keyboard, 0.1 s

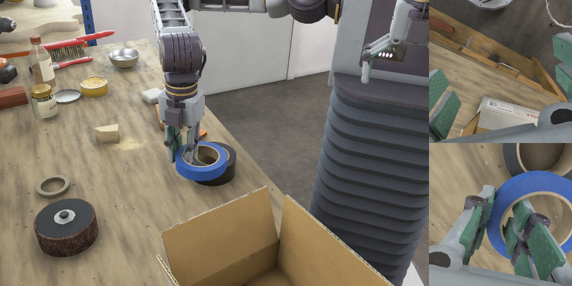R -63 543 761, -1 100 0, 94 0 -35, 24. L 345 345 705, 0 100 0, 94 0 -35, 112. Camera 645, 1 56 83, 100 -1 0

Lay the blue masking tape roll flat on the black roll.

R> d6 f1 w19 x14
